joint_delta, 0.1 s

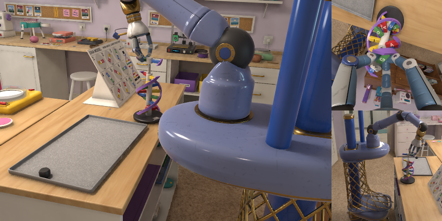R joints 17 59 -59 66 33 89 36, 396 -391 1026, -31 8 -95, -25 -97 0, 6, tips 0 -23 146, 5 2 146, -6 2 146. Torso joints 590. Base. Camera 84 736 1270, 17 -91 -38, -98 -20 4

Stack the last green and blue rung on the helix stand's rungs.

R499499499501500499500506t500516494i480489486m520489485
